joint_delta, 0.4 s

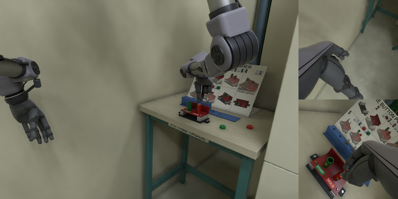R joints -18 18 95 -11 -51 52, 366 -437 971, 0 0 -100, 80 -60 0, 5, tips 15 35 124, 21 56 126, 5 54 125, -12 42 58, -28 40 53. L joints -39 6 114 21 -70 8, 129 230 934, -52 -32 -79, -84 1 54, 96, tips 15 12 123, 26 -105 124, 5 -106 125, -16 -106 122, -40 -102 103. Torso joints 730. Base. Camera -488 -38 1253, 94 -15 -30, -16 -99 1

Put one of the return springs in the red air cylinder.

R504494478493518503495t502507498i500496499m500498499r500500499l500500500 B500500500
